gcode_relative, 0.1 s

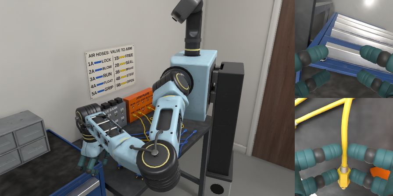R 351 -615 869, 0 0 -100, 63 77 -1, 3, tips 19 -8 109, 19 10 108, -19 13 108, -19 -13 108. L 303 370 1031, 0 0 -100, 0 100 0, 34, tips 19 25 110, 19 -25 109, -19 -25 109, -19 25 110. Base. Camera -104 859 1549, 36 -86 -37, -93 -38 -2

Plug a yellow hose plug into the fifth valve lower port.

T1 G91 G1 X1.6 Y6.0 Z5.2 A0.0 B0.0 C0.0 S0.0
T2 G91 G1 X0.0 Y0.0 Z0.0 A0.0 B0.0 C0.0 S34.5
